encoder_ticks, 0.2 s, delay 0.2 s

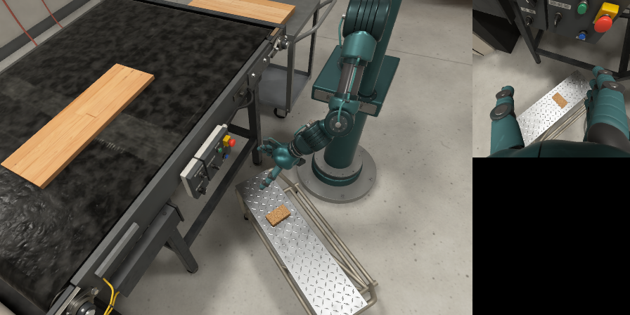R joints -97 53 97 40 15 151, 152 647 770, 60 22 -77, 34 -94 0, 126, tips 0 -77 144, 35 74 147, 12 74 147, -12 74 147, -35 74 147. Camera -155 1236 1715, 36 -49 -79, -87 -48 -10
945,2646,3153,2509,2220,3764,126,0,-77,144,35,74,147,12,74,147,-12,74,147,-35,74,147

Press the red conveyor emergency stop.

done
